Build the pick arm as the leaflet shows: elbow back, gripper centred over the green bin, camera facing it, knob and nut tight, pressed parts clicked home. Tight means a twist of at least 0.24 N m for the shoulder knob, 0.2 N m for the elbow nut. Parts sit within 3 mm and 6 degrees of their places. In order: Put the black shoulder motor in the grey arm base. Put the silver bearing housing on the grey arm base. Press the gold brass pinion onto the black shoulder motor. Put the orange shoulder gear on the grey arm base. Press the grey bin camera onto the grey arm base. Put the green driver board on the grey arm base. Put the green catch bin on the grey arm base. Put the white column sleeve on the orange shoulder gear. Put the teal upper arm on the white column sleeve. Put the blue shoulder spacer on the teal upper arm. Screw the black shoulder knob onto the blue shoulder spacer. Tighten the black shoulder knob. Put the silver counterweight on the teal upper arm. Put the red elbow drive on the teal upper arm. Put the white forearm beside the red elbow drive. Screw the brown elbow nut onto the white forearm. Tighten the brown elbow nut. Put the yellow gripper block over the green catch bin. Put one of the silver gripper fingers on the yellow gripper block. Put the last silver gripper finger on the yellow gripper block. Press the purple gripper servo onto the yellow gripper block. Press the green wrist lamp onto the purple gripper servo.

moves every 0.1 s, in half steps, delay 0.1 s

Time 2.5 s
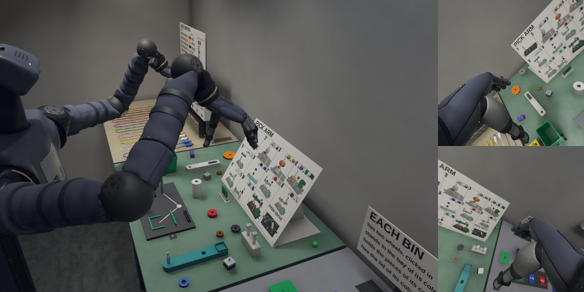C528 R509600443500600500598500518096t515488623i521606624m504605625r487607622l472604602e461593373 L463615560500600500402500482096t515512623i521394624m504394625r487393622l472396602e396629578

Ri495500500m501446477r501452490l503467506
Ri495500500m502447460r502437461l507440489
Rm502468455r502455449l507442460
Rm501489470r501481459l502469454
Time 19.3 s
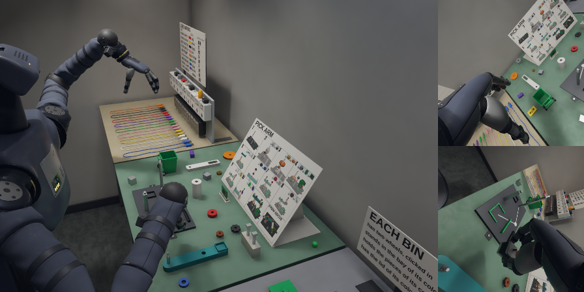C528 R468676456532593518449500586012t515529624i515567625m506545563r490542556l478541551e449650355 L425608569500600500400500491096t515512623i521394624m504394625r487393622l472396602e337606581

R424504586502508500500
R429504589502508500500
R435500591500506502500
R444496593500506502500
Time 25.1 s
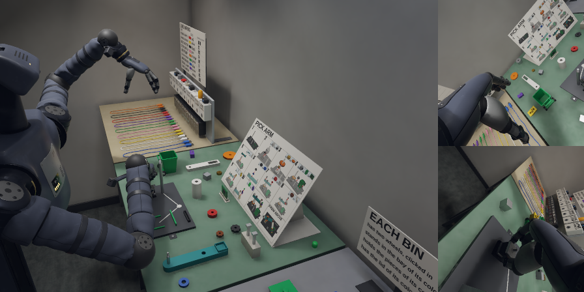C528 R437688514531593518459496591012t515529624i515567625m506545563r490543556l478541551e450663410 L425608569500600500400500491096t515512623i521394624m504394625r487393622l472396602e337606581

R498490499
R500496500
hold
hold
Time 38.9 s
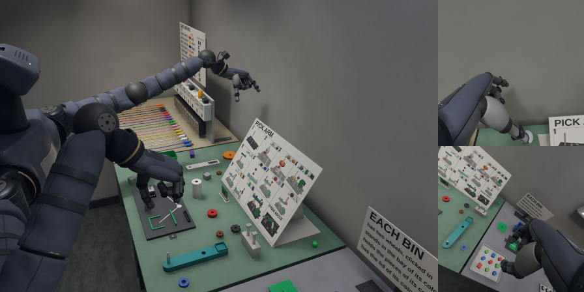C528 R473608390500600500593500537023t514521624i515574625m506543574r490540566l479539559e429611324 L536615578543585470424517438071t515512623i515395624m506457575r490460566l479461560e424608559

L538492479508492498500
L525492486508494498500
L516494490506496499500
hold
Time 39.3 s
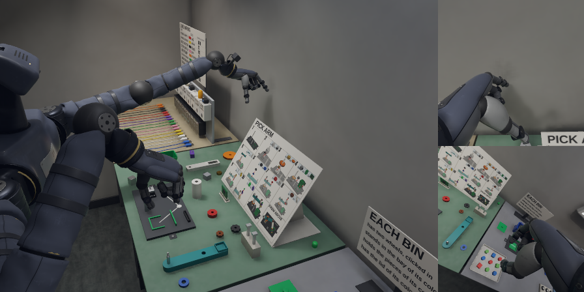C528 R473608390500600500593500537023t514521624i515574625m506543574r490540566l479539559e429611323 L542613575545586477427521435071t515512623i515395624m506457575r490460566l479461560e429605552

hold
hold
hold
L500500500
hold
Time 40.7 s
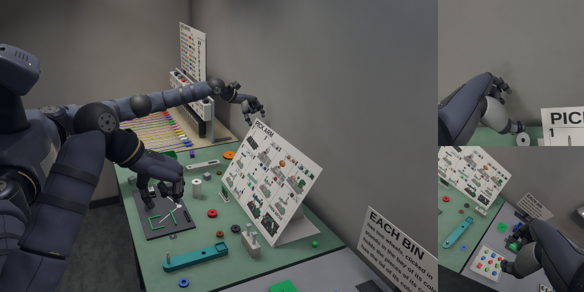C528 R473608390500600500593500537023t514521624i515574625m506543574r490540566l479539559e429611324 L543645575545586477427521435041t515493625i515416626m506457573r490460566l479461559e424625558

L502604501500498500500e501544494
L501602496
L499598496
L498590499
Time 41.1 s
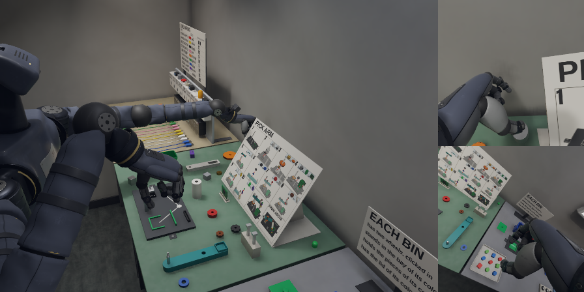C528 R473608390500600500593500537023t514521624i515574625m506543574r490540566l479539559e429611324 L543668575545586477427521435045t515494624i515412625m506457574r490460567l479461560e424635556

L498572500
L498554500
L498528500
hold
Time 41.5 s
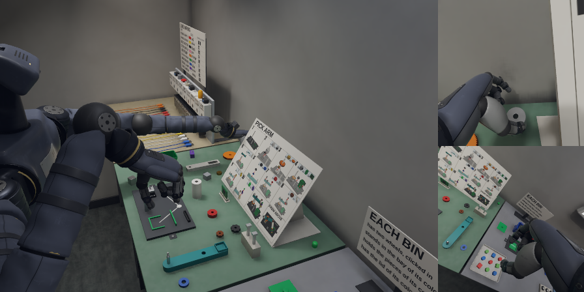C528 R473608390500600500593500537023t514521624i515574625m506543574r490540566l479539559e429611324 L543682575545586477427521435045t515495624i515412625m506457574r490460567l479461560e424640554

hold
L500498500
L500504500
L499522502
L495540503500502502500
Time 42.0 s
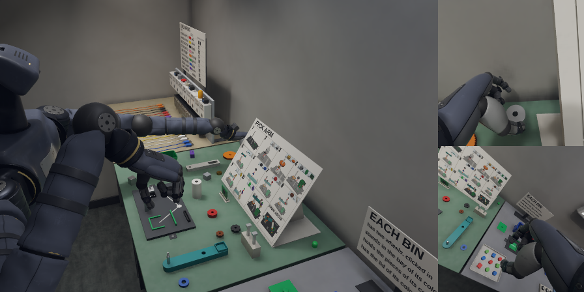C528 R473608390500600500593500537023t514521624i515574625m506543574r490540566l479539559e429611324 L543683575545586477427521435045t515495624i515412625m506457574r490460567l479461560e425640553

L494544501
L498536500
L500520500
L500506500
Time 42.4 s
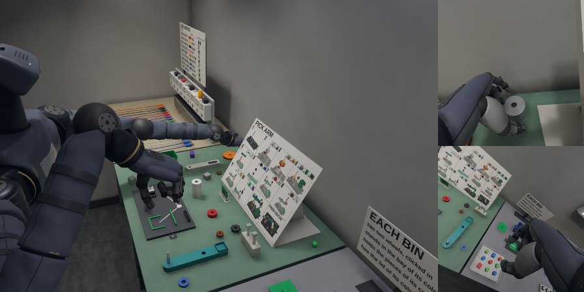C528 R473608390500600500593500537023t514521624i515574625m506543574r490540566l479539559e429611324 L542692575544587477426520435045t515495624i515412625m506457574r490460567l479461560e426643550

hold
hold
Lt500494500i500507500
hold
Li500506500
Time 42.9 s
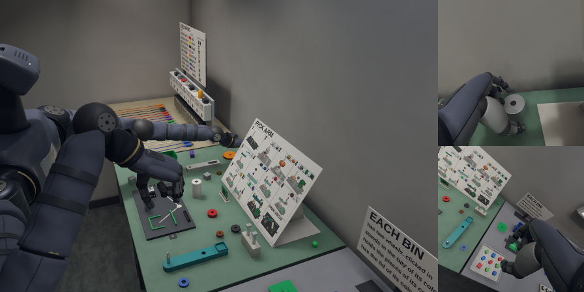C528 R473608390500600500593500537023t514521624i515574625m506543574r490540566l479539559e429611324 L542692575544587477427520435041t515492624i515415625m506457574r490460567l479461560e426643550

Lt500496500i500506500
Lt500496500
Li500505500
Lt500496500i500504500
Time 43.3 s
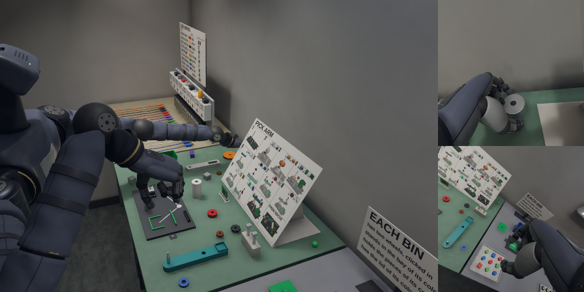C528 R473608390500600500593500537023t514521624i515574625m506543574r490540566l479539559e429611324 L542692575544587477427520435032t515487624i515422625m506457574r490460567l479461560e426643550

Lt500496500i500504500
Lt501500500i499500500
Lt500494499i500506499m500500499r500500498l500500499
Lt501487498i501513498m500500497r500500497l501500497
Lt501483497i502517497
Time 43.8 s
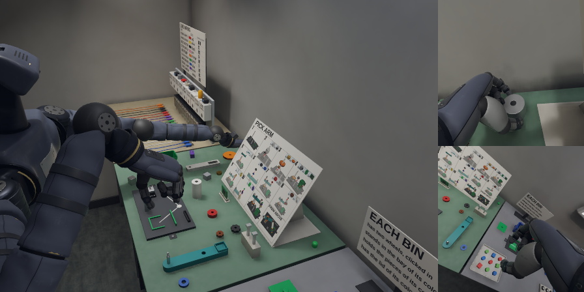C528 R473608390500600500593500537023t514521624i515574625m506543574r490540566l479539559e429611324 L542692575544587477427520435029t515485624i515424625m506457574r490460566l478461560e426643550

Lm500500497r500500497l501499497
L500494500t501482497i502517497m500500497r500500497l501500497
L498472499m500500497r500500497
L496444499m500500497r500500497l500500498
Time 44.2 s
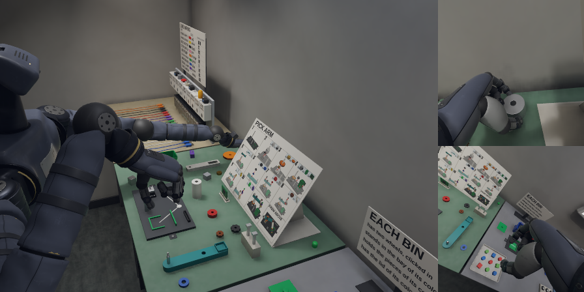C528 R474608390500600500593500537023t514521624i515574625m506543574r490540566l479539559e429611324 L542691575544587477426520435027t515484624i515426625m506457570r490460562l479461556e425642552

L491418498500502500500m500500497r500500497l500500498e477468542
L486402491500504500500
L475398483500508500500m500500497r500499497l500499498
L465402475500514500500
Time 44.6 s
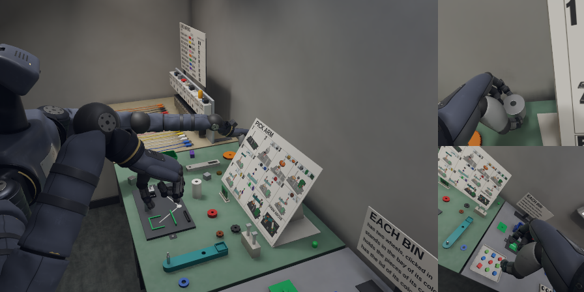C528 R473608390500600500593500537023t514521624i515574625m506543574r490540566l479539559e429611324 L539670573544587476425521438027t515484624i515426625m506457566r491460558l479460553e419636561

L452412470498518500500
L439422467498522500500t500482497m500499498r499499499l500499499
L429434459498526500500
L421446453498530500500e433482545
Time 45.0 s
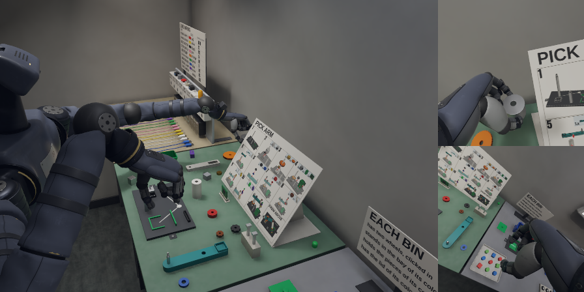C528 R473608390500600500593500537023t514521624i515574625m506543574r490540566l479539559e429611324 L526653565540587470416521450028t514484624i515426625m506456563r490459557l478459552e407632572

L414460449500532500500m500499499r500498499l500499499e428484542
L407470448500532500500e427486538
L405482446498534500500
L407488444498534500500
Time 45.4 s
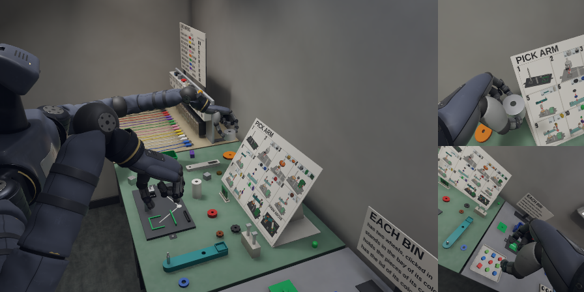C528 R473608390500600500593500537023t514521624i515574625m506543574r490540566l479539559e429611324 L508647555533587463408521467028t514484624i515426625m506455562r490457556l478458551e391629580

L408490444498534500500
L410490443499534502500
L415486444498534500500t503482497
L415486446498534500500
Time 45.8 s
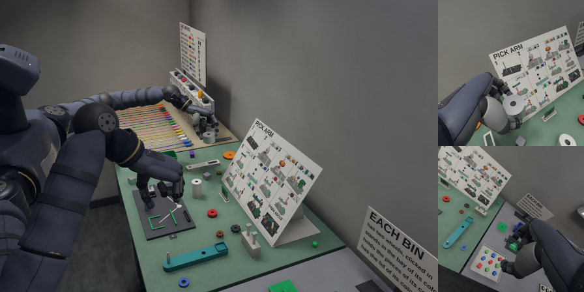C528 R473608390500600500593500537023t514521624i515574625m506543574r490540566l479539559e429611324 L488645543522587456403521491028t514484624i515426625m506455562r490457556l478458551e377626584

L414486449498532500500
L412486449498532500500
L411486447498534500500
L415488444498534500500
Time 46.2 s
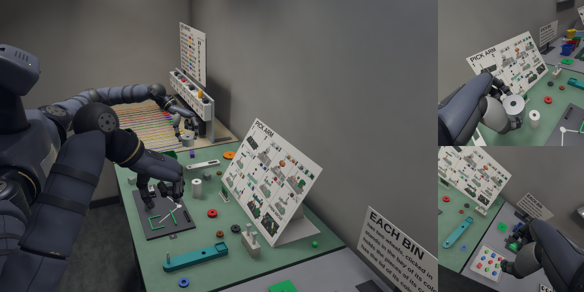C528 R473608390500600500593500537023t514521624i515574625m506543574r490540566l479539559e429611324 L468642531512587452403521514028t515484624i515426625m506455562r490457556l478458551e365622586

L418502448500532500500
L426516456500528500500
L450532473498520500500
L474538488498512500500
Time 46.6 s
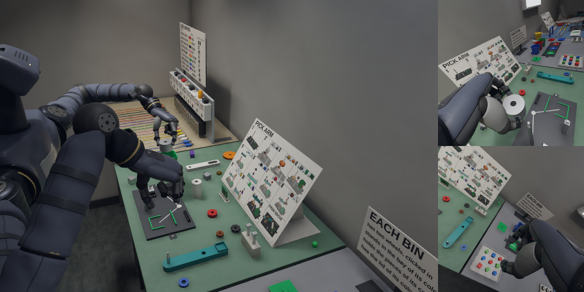C528 R473608390500600500593500537023t514521624i515574625m506543574r490540566l479539559e429611324 L451644521501587451408520534028t515484624i515427625m506455562r490457556l478458551e356618586

L491526496
hold
hold
hold
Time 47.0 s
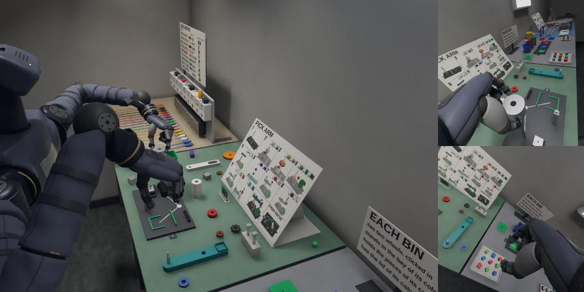C528 R473608390500600500593500537023t514521624i515574625m506543574r490540566l479539559e429611324 L449648520499587450410521538028t515484624i515427625m506455562r490457556l478458551e355618586

L500502498500500502500
L498506499501500504500
L497510497503500505500
L498510492503500505500
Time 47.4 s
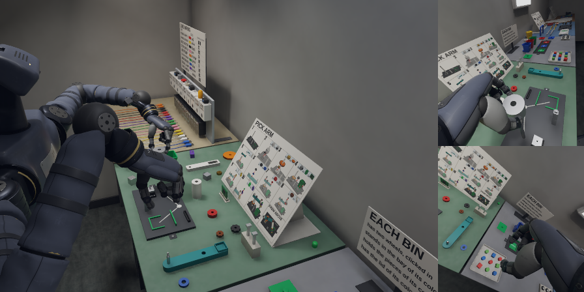C528 R473608390500600500593500537023t514521624i515574625m506543574r490540566l479539559e429611324 L448649520497587451409519538028t515484624i515427625m506455562r490457556l478458551e356618586

L499508494
L498508499
L498510500t500482497
L500510500
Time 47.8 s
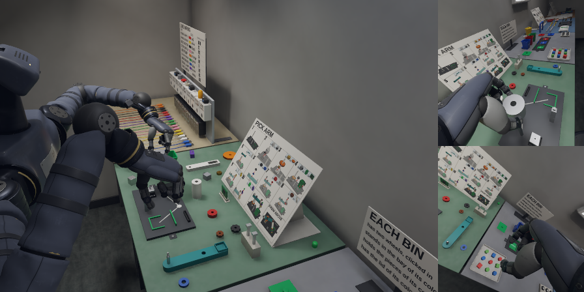C528 R473608390500600500593500537023t514521624i515574625m506543574r490540566l479539559e429611324 L448652519496588452409516538028t515484624i515427625m506455562r490457556l478458551e356619586

L500510500
L500510500
L498510500
L498510500
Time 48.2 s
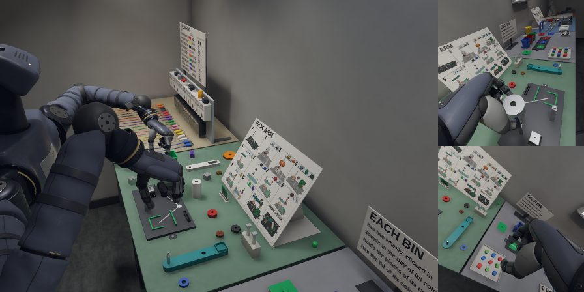C528 R473608390500600500593500537023t514521624i515574625m506543574r490540566l479539559e429611324 L448654519496588452409517538028t514484624i515426625m506455562r490457556l478458551e356619586

L498510499
L498510499
L500510500
L500510500t504483497
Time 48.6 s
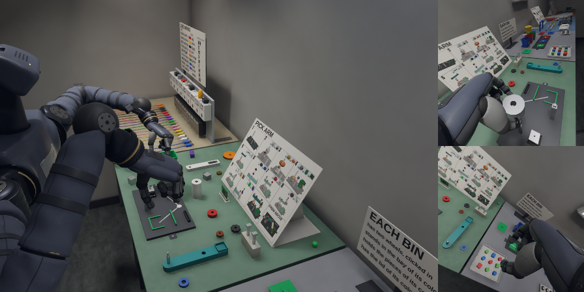C528 R474608390500600500593500537023t514521624i515574625m506543574r490540566l479539559e429611324 L448656519496588452409517538028t513483624i515426625m506455562r490457556l478458551e356619586

L500506500
L500502498
hold
hold
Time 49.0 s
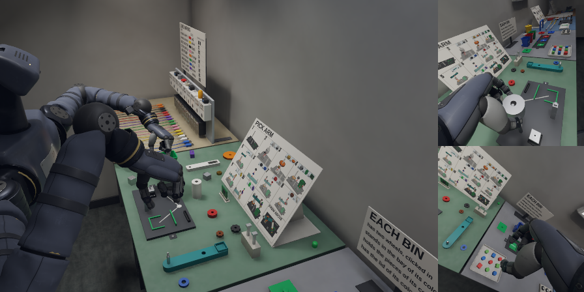C528 R473608390500600500593500537023t514521624i515574625m506543574r490540566l479539559e429611324 L448658519496588452409517538028t515483624i515426625m506455562r490457556l478458551e356619586

L500520498
L500540500
L501550498
L501550498
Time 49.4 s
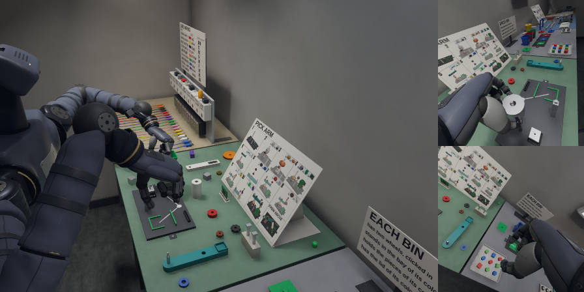C528 R473608390500600500593500537023t514521624i515574625m506543574r490540566l479539559e429611324 L448663519496588452409516538028t515483624i515426625m506455562r490457556l478458551e357621586

L499550496
L499552494
L501552496
L503552495
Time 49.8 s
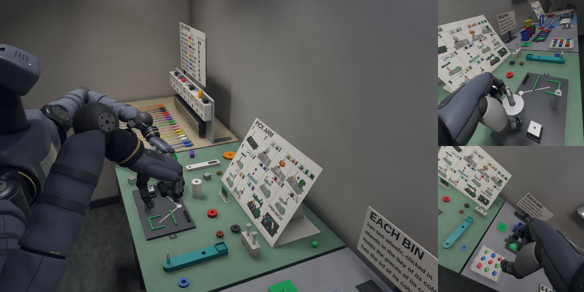C528 R473608390500600500593500537023t514521624i515574625m506543574r490540566l479539559e429611324 L448676519496588452409516538028t515484624i515427625m506455562r490457556l478458551e358624586

L501550496
L501550498e514510499
L501548498t501481497e512510499
L502540500
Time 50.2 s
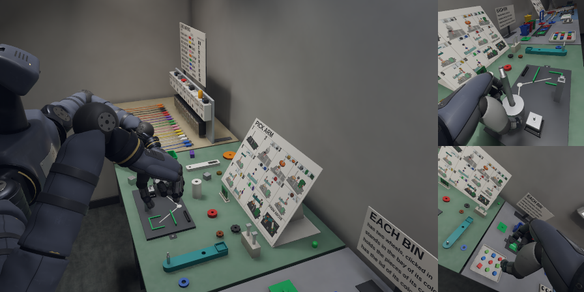C528 R473608390500600500593500537023t514521624i515574625m506543574r490540566l479539559e429611324 L448685519495588452409516538028t515484624i515428625m506455562r490457556l478458551e361626585

L501526498
L501510498502500500500
hold
hold
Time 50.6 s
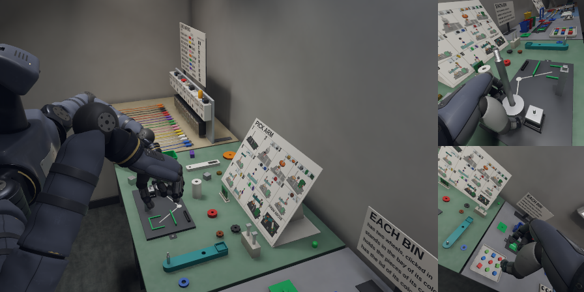C528 R473608390500600500593500537023t514521624i515574625m506543574r490540566l479539559e429611324 L448690519495588452409516538028t516484624i515428625m506455562r490457556l478458551e361628585

L500500500
Lt500482497
hold
hold
L500500500
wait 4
L500500500
hold
hold
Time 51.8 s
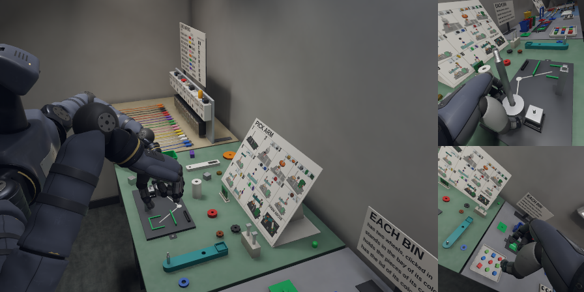C528 R473608390500600500593500537023t514521624i515574625m506543574r490540566l479539559e429611324 L448689519496588453409516538028t515484624i515427625m506455562r490457556l478458551e361628585

hold
Lt500490499i501509499
Lt500499500i500501500
Lt500501500i500499500
Lt500503500i500498500
Lt500504500i500497500
Lt500507500i500492500m500501502r500501502l500501501
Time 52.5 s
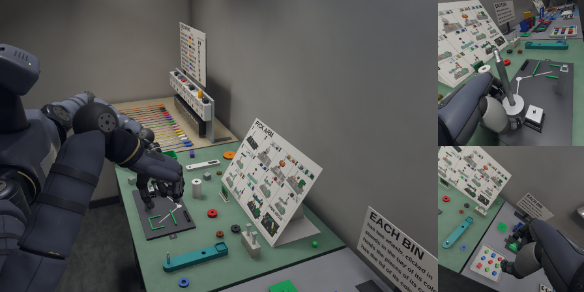C528 R473608390500600500593500537023t514521624i515574625m506543574r490540566l479539559e429611324 L448689519496588453409516538032t515487624i515424626m506455562r490457556l478458551e361628585

Lt500504500m500502507r500502504l500502504
Lt500501500m500502507r500503505l501503504
Lm500501507r500501506l501502505
Lm500500505l501500503
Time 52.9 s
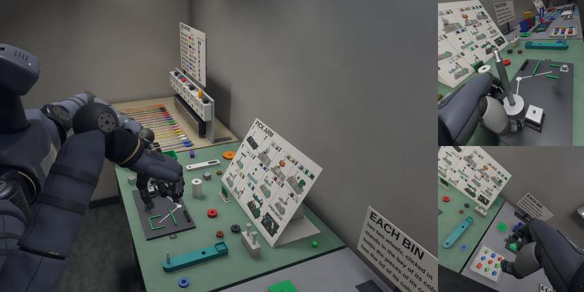C528 R473608390500600500593500537023t514521624i515574625m506543574r490540566l479539559e429611324 L448689519496588452409516538038t515490624i515417626m506457570r490460561l478461555e361628585

L500486500m500499504r500500504l500500503
L500458500
L500430502r500500502l500500502
L500408502m500500501
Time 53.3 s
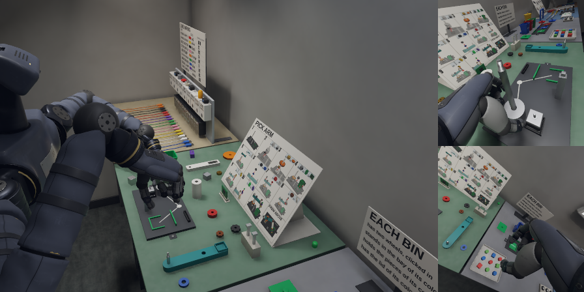C528 R473608390500600500593500537023t514521624i515574625m506543574r490540566l479539559e429611324 L449681519496588453409516538038t515490624i515417625m506456574r490460565l478461558e359625585

L502398501r500500501
L504396501
L514410505501506498500
L531438519508516492500
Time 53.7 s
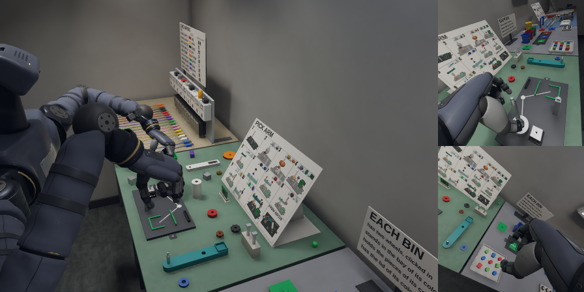C528 R473608390500600500593500537023t514521624i515574625m506543574r490540566l479539559e429611324 L450659520496588453410517539038t515490624i515417625m506456574r490460566l478461559e358620586

L548472530513524487500
L555500532517528484500
L553518535517528484500
L552522537519528483500
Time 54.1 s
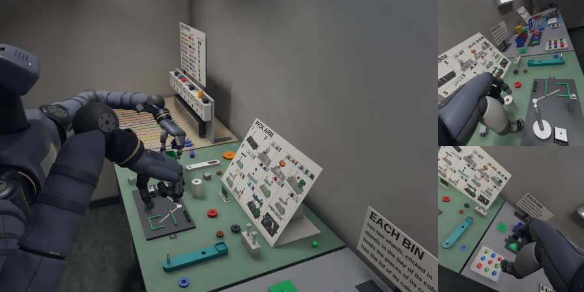C528 R474608390500600500593500537023t514521624i515574625m506543574r490540566l479539559e429611324 L461658527498593464421520558038t515490624i515417625m506456574r490460566l478461559e370627585

L552522539519528483500e555520491
L554522538519528483500
L556522538519528483500
L558524536519530483500
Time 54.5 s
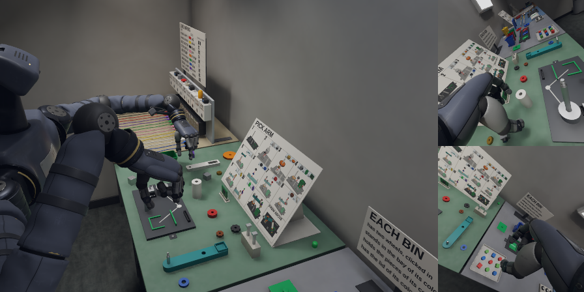C528 R473608390500600500593500537023t514521624i515574625m506543574r490540566l479539559e429611324 L473663536504597477439520577038t515490624i515417625m506456574r490460566l478461559e383632582

L558526536518530481500
L556528538518528481500
L555528540519528483500
L555526542519528483500
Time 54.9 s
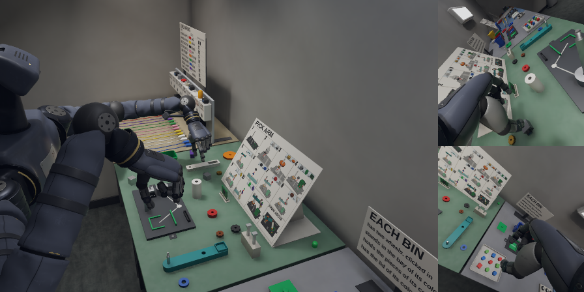C528 R473608390500600500593500537023t514521624i515574625m506543574r490540566l479539559e429611324 L486669545513598488460516590038t515490624i515417625m506456574r490460566l478461559e396636577

L555526542519528483500
L555528540521528483500
L552534539519528483500
L552546537519528483500
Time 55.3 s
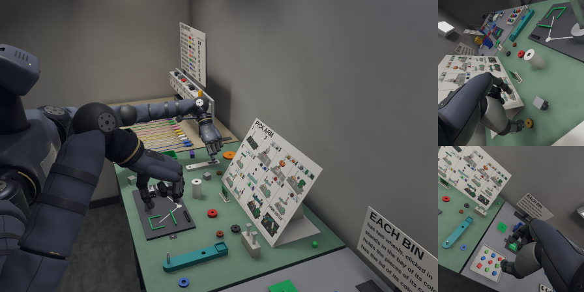C528 R473608390500600500593500537023t514521624i515574625m506543574r490540566l479539559e429611324 L499676554524597497482507598038t515490624i515417625m506456574r490460566l478461559e410636569

L542554529515522486500
L524556515510512491500
L508542506
L500520502
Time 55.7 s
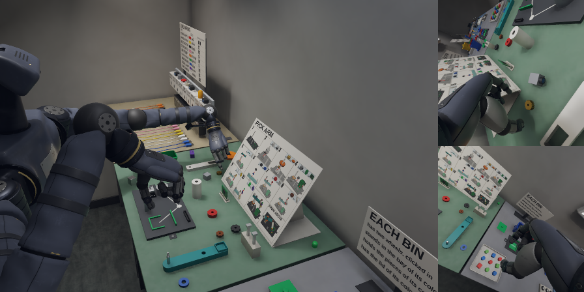C528 R474608390500600500593500537023t514521624i515574625m506543574r490540566l479539559e429611324 L505687558530595502494500600038t515490624i515417625m506456574r490460566l478461559e418638562

hold
L500500498
hold
Li500499500
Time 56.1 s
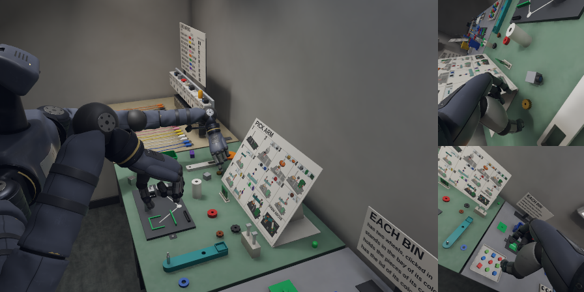C528 R473608390500600500593500537023t514521624i515574625m506543574r490540566l479539559e429611324 L505687558530595502493500600038t515490624i515417625m506456574r490460566l478461559e417638562

Lt500505501i500494501
Lt500512501i500486500
L500500500500502500500t499519499i500481498
Lt500517498i501484498
L500500500t500511498i500491498
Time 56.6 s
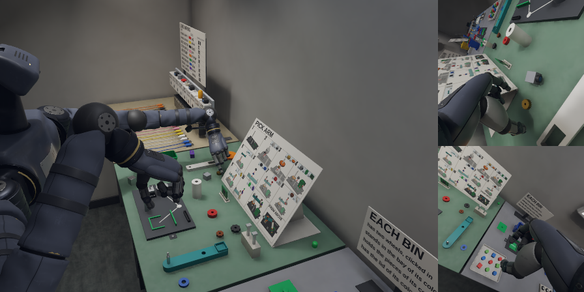C528 R473608390500600500593500537023t514521624i515574625m506543574r490540566l479539559e429611324 L505687558530595502494500600061t515504625i515401625m506456574r490460566l478461559e418638562

hold
Li500499500
hold
hold
Lt500497501i500504501
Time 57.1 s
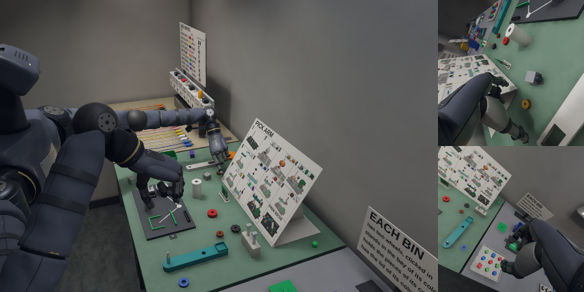C528 R473608390500600500593500537023t514521624i515574625m506543574r490540566l479539559e429611324 L505687558530595502494500600072t515512623i515394624m506456574r490460566l478461559e418638562

Lt500489501i500512502
Lt500489501
Lt500488500i500514496
Lt500491496i500511491
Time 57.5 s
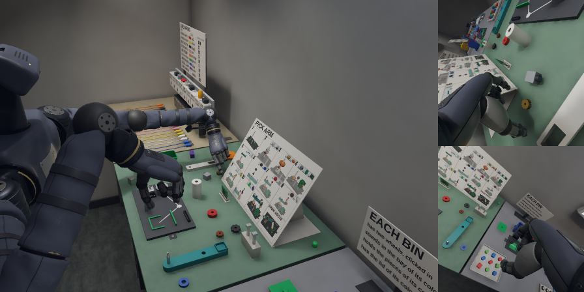C528 R473608390500600500593500537023t514521624i515574625m506543574r490540566l479539559e429611324 L505687558530595502494500600053t515500624i515408625m506456574r490460566l478461559e418638562

Lt500489490i500513484
Lt501488483i501511486
Lt500491486i501510491
Lt501491491i501503497
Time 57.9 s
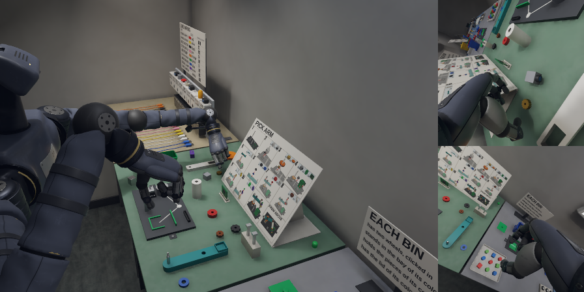C528 R473608390500600500593500537023t514521624i515574625m506543574r490540566l479539559e429611324 L505687558530595502494500600030t516485610i516424608m506456574r490460566l478461559e418638562

Lt500496497i501503500
Lt500497499i500501500
Li500502499
L500502500t500495499i500505498m500500498r500500498l501500499
L502516500t500500499i500502500m500501500r499500500l501500501
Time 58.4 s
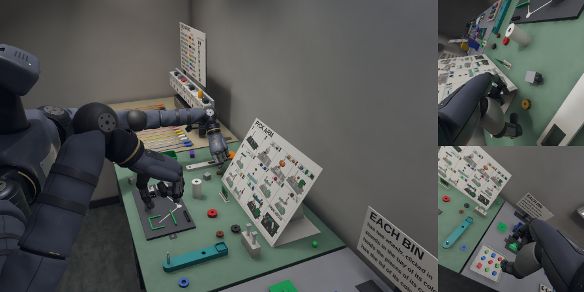C528 R473608390500600500593500537023t514521624i515574625m506543574r490540566l479539559e429611324 L505687558530595502494500600023t516480606i517428607m506456574r490460566l479461559e418638562

L501534498t500497499i500504499m500500499r500500499l500500499
L501542498500500498500t500501500i499497501m500500501r500500501l500500501
L502540500e500510492
L500536500e504506493
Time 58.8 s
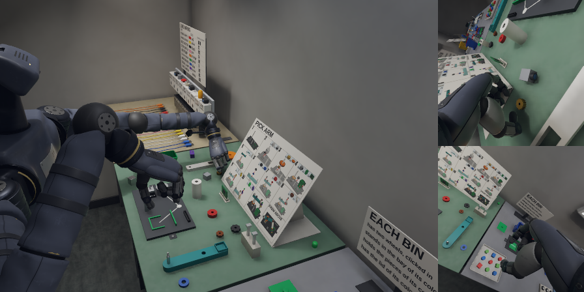C528 R473608390500600500593500537023t514521624i515574625m506543574r490540566l479539559e429611324 L505694558531595501494500600020t516478606i517429607m506456574r490460565l479461559e419641559

L500532500i500499500
L500520500
hold
hold
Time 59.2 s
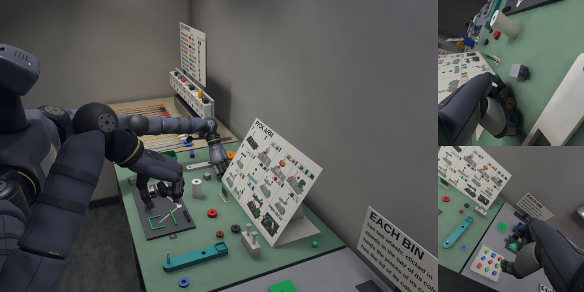C528 R473608390500600500593500537023t514521624i515574625m506543574r490540566l479539559e429611324 L506700558531595501494501600022t516479606i517427607m506456574r490460566l479461559e420642558

hold
R500500500 Lt501495500i501504501
hold
hold
Li500505500
